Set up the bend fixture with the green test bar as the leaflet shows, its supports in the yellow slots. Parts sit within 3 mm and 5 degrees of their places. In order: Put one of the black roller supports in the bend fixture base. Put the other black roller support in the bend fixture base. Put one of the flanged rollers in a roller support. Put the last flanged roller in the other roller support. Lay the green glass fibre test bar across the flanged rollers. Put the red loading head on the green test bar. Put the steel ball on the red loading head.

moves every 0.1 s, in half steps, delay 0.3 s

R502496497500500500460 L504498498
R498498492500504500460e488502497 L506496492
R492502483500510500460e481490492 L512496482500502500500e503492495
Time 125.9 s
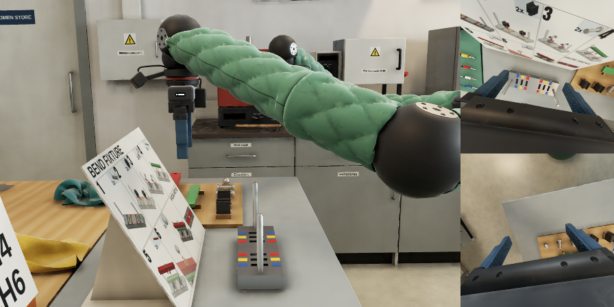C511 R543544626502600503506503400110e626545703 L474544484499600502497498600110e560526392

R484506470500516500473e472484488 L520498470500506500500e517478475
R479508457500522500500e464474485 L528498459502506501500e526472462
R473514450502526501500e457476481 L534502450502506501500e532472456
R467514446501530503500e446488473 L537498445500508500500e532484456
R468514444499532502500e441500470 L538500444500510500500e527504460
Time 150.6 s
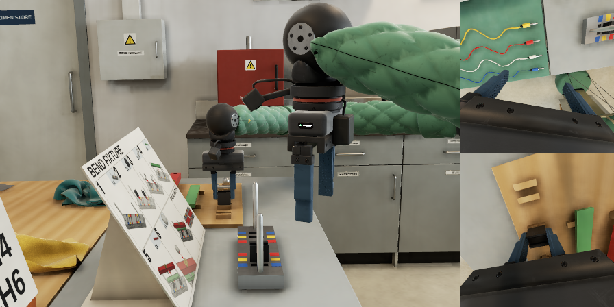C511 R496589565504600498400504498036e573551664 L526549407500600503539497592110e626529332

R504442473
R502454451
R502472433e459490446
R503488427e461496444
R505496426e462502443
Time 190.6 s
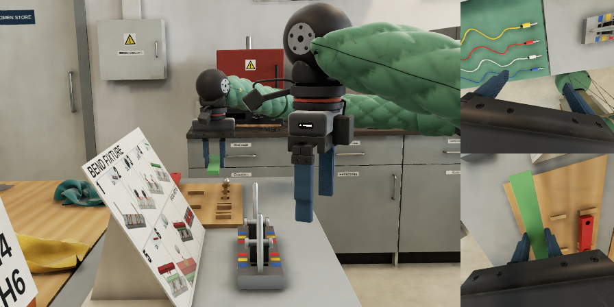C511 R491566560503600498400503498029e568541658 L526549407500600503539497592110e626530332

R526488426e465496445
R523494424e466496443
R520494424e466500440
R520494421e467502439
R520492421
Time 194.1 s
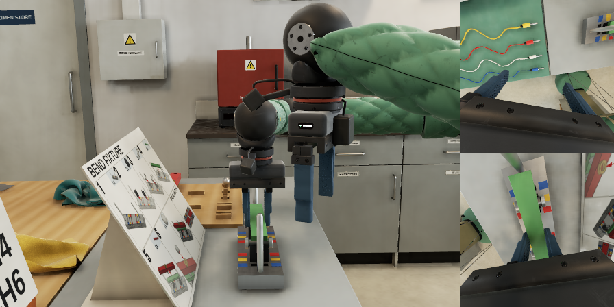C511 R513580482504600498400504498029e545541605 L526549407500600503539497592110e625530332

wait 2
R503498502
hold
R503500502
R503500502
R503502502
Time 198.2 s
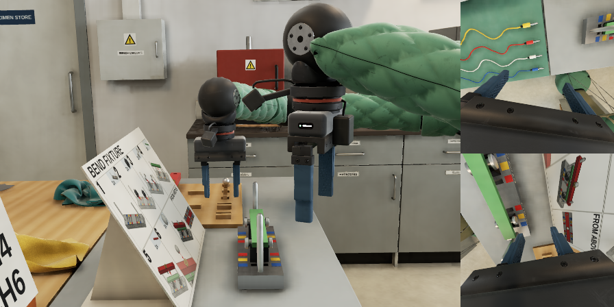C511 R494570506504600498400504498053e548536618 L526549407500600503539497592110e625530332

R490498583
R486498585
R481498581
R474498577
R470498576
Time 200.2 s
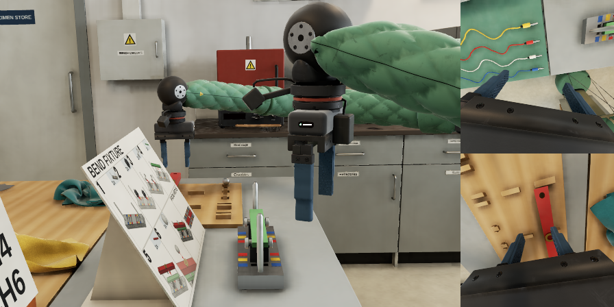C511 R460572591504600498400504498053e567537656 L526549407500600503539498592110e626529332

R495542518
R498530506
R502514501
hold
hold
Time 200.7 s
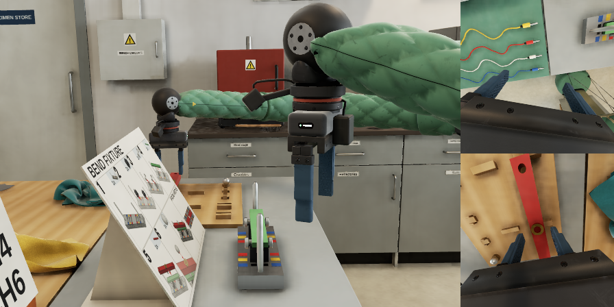C511 R455581601504600498400504498053e568540657 L526549407500600503539498592110e626530332

R502498501
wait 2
R503502502
R503508502
R503516502
R503520499
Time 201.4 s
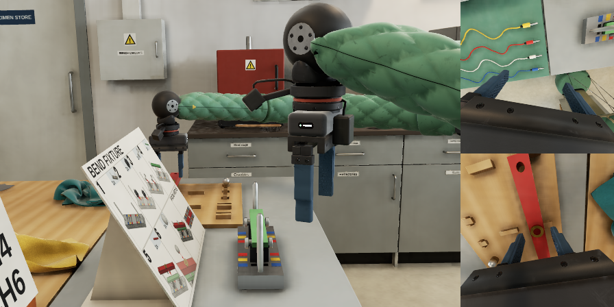C511 R455583601504600498400504498053e568541657 L526549407500600503539497592110e626530332

R502520501
R502518501
R502514501
R502510501
R502504501
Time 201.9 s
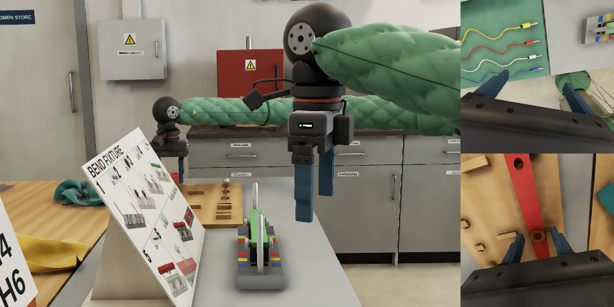C511 R455588601504600498400504498053e568543657 L526549407500600503539497592110e626530332

hold
R503498502499500502460
R503498502499500502460
R503498502500500500460
R502498501500500500463
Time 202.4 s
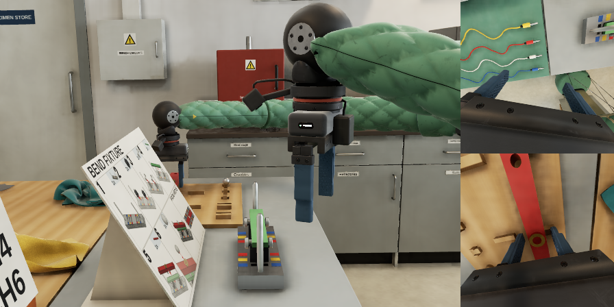C511 R455590601504600498400504498053e568545657 L526549407500600503539497592110e626530332

hold
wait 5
R502484501
R502468501
R503446502
R508430498
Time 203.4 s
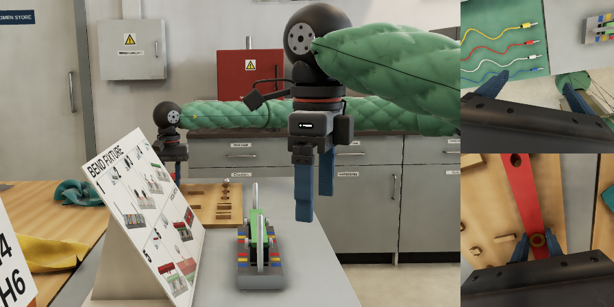C511 R455590601503600498400503498031e568545658 L526549407500600503539497592110e626530332

R520424489
R533430479
R549444468
R557458462
R561464459
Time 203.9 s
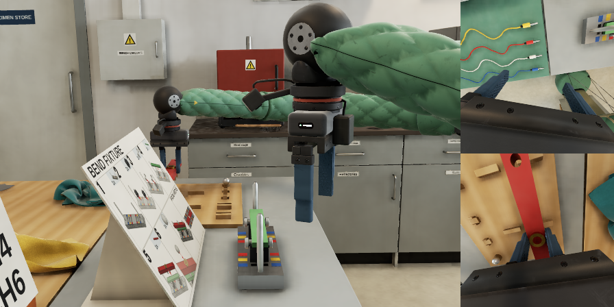C511 R457577599503600498400503498031e569539658 L526549407500600503539497592110e626530332

R561466459
R562468458
R562468458
R564466459e502488501
R564466459
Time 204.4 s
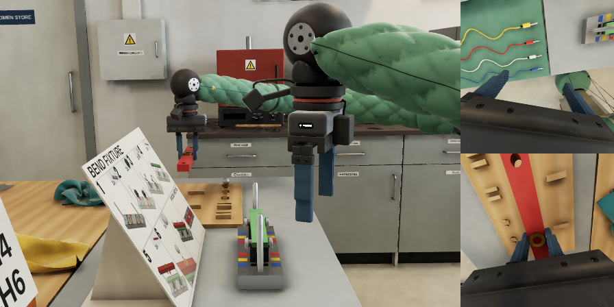C511 R471566589503600498400503498031e572536663 L526549407500600503539497592110e626530332

R564466456
R563468453
R558470447
R549474442
R536480433
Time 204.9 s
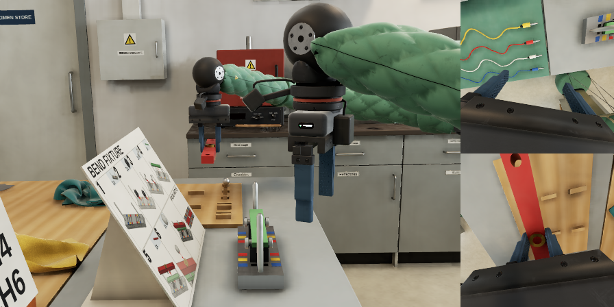C511 R488558577503600498400503498031e575533666 L526549407500600503539497592110e626530332

R527488424
R522492421
R518494423e463494448
R517494425
R518494423
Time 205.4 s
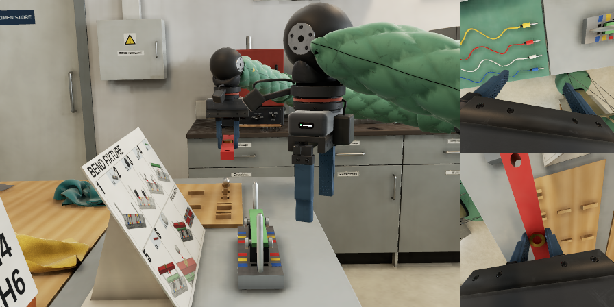C511 R500553557503600498400503498031e569531658 L526549407500600503539497592110e625530332

R517494422
R516492424e467476439
R516492424e471460439
R517492422e468472433
R517492422e468488433
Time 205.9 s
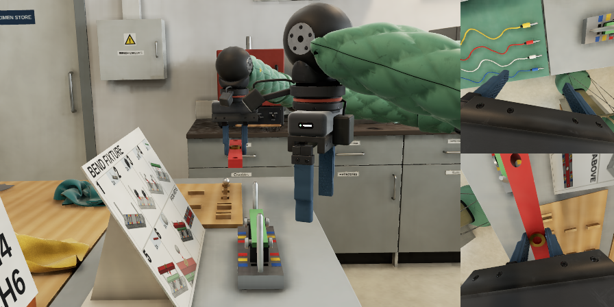C511 R504553537503600498400503498031e561529647 L526549407500600503539498592110e625530332

R514492425
R516494426
R516494426
R516492424
R516492424
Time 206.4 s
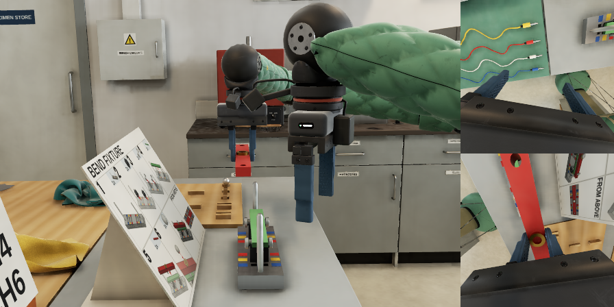C511 R508553515503600498400503498031e554521631 L526549407500600503539497592110e625530332

R518494423
R516498426
R513510439
R511522455
R506528480
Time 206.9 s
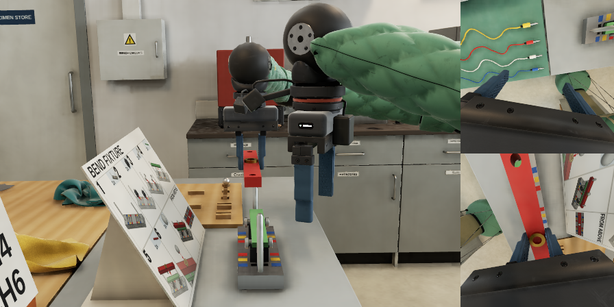C511 R512553491503600498400503498031e547520610 L526549407500600503539497592110e625530332

R503526495
R503512502
hold
hold
hold
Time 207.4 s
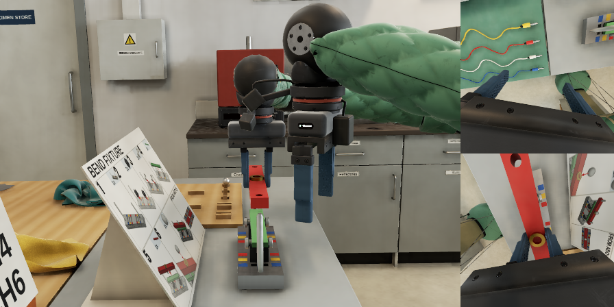C511 R513560482503600498400503498031e546523605 L526549407500600503539497592110e625530332

hold
R501496503
R502498504
R502500504
R502502504
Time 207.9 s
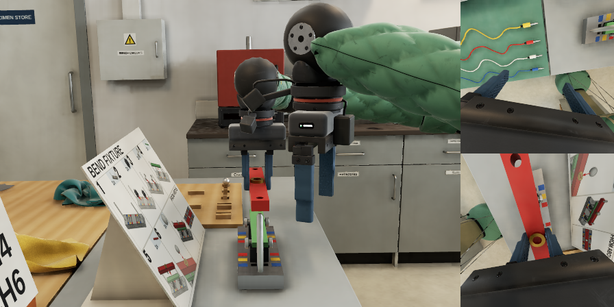C511 R514560482503600498400503498031e546524605 L526549407500600503539497592110e625530332

R502504504
R503504502
R503504502
R502504501
R502504501
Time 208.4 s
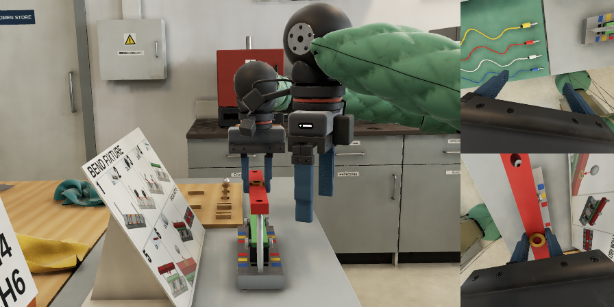C511 R513562483503600498400503498031e546525605 L526549407500600503539497592110e625530332

R503504502
R503506502
R503506502
R503504502
R502502501
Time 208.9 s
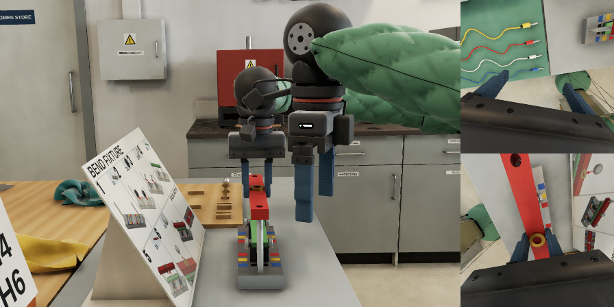C511 R513565483503600498400503498031e545526605 L526549407500600503539497592110e625530332

R502504501
R503504502
R502504504
R501504503
R502504501
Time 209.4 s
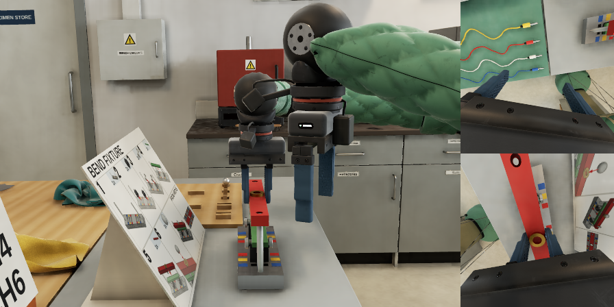C511 R513568483503600498400503498031e545528605 L526549407500600503539497592110e625530332

R503504502
R503504502
R503504502
R502504501
R502504501
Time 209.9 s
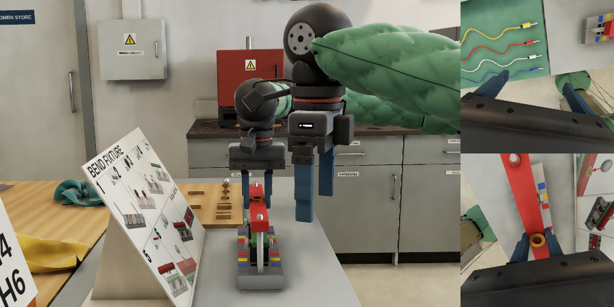C511 R513570483503600498400503498031e545529606 L526549407500600503539497592110e625530332

R503504502
R503504502
R502502501
R502502501
R503500502
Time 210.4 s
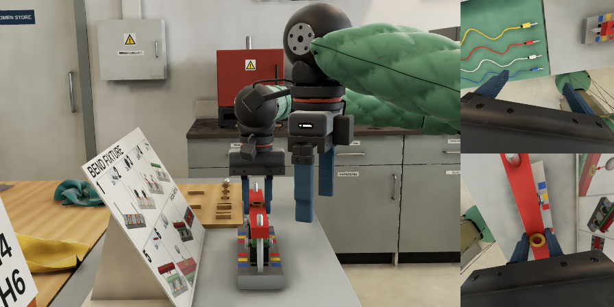C511 R513573483503600498400503498031e545531606 L526549407500600503539497592110e625530332

R503502502
R502494501
hold
hold
hold
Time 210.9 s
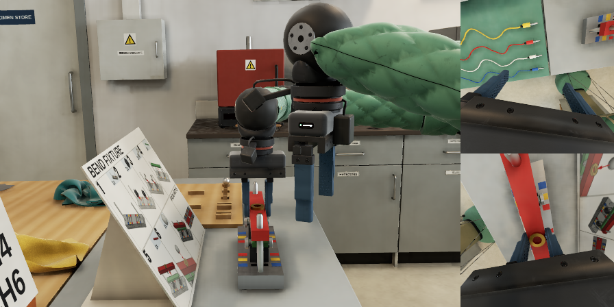C511 R513574483503600498400503498031e545531606 L526549407500600503539498592110e625530332

hold
hold
R503494502500500500519
R502498504
hold
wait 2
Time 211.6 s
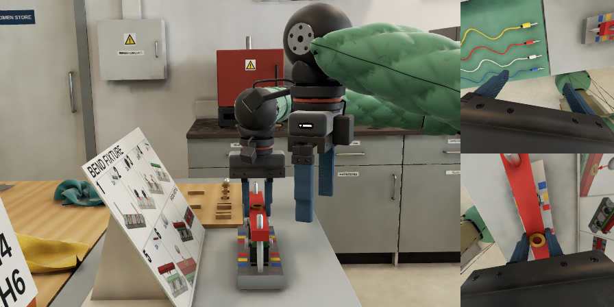C511 R513574483503600498400503498035e545531606 L526549407500600503539497592110e625530332

hold
R502482501
R503464502
R499446509
R492440519
R478452543
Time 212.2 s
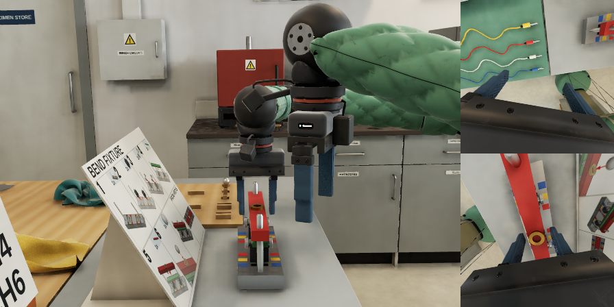C511 R513572483503600498400503498050e545531606 L526549407500600503539497592110e625530332

R464472567
R456488579
R456494579
R465496580
R473498586
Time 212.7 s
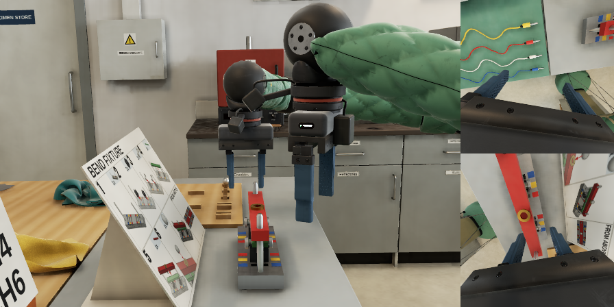C511 R507561494503600498400503498050e547525612 L526549407500600503539497592110e625530332

R487504588
R495508589
R500510589
R501512590
R500512592e530510559
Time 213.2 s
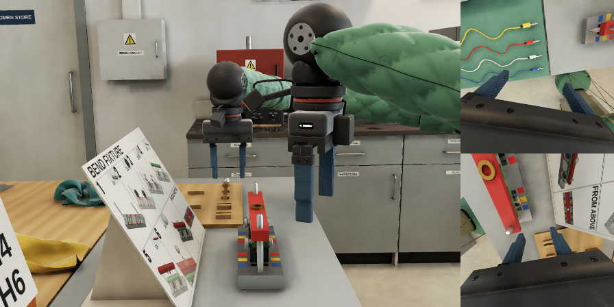C511 R499562517503600498400503498050e553527629 L526549407500600503539497592110e625530332

R500512592
R501510590
R501510590
R501510588
R500512589
